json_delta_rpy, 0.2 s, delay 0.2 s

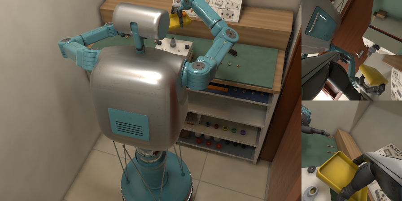R 613 -6 1046, 3 12 -99, 76 64 10, 96, tips 14 -12 123, 21 105 125, 4 101 126. L 525 141 1038, 62 -75 21, 75 65 12, 96, tips 15 22 118, 21 -116 118, 4 -117 120. Base. Camera -766 -414 1984, 60 28 -74, 32 -94 -10

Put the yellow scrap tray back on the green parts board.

{"right": {"position": {"x": 2.3, "y": -29.0, "z": -0.7}, "rotation": {"roll": -0.1, "pitch": 0.6, "yaw": -2.5}, "grip": 0.88}, "left": {"position": {"x": -4.7, "y": 11.0, "z": 1.0}}}
